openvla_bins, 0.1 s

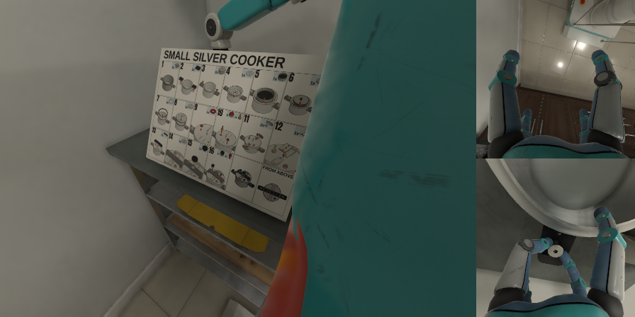R -58 -242 629, 0 79 62, -86 32 -41, 18, tips 0 -15 123, 75 0 122, 0 16 123, -85 0 118. L -342 240 -106, 0 79 61, 87 -31 40, 126, tips 0 73 123, 73 0 123, 0 -73 123, -73 0 123. Base. Head -60 38. Camera 292, 0 -79 -62

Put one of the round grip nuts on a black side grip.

128 128 128 128 128 128 9 128 126 129 128 128 128 128 132 129 128 128 128 128 128 128 128 128 128 255 128 128 128 128 128 128 128 128 128 128 128 128 128 128 128 128 128
